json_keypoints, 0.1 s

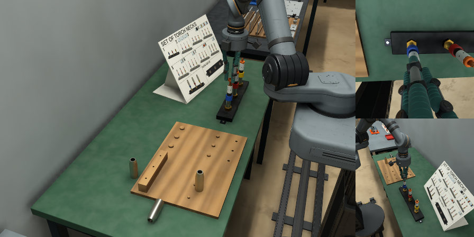R 430 -278 177, 0 0 -100, 68 -73 0, 20. Base. Camera 167 1010 892, 29 -76 -58, -93 -36 0
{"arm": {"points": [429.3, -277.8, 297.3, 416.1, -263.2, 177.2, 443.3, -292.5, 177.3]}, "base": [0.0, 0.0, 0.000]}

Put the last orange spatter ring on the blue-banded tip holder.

{"arm": {"points": [429.4, -277.9, 291.3, 422.8, -270.4, 171.3, 436.6, -285.3, 171.3]}, "base": [0.0, 0.2, 0.000]}
